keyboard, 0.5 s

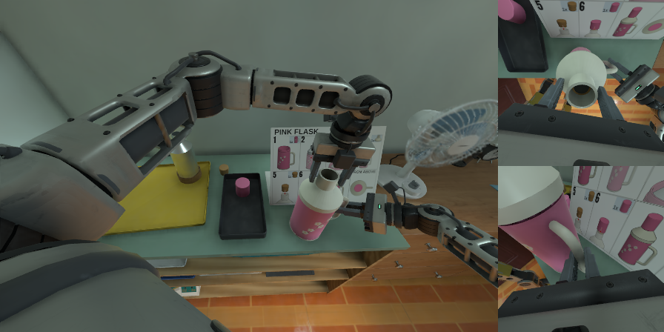R 294 468 306, -74 47 48, 54 0 84, 14. L 202 318 294, 0 100 0, 98 0 -18, 62. Base. Head 28 43. Camera 569, 0 68 73, 100 0 0

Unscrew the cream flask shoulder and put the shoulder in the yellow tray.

R> x14 L> f1 e58
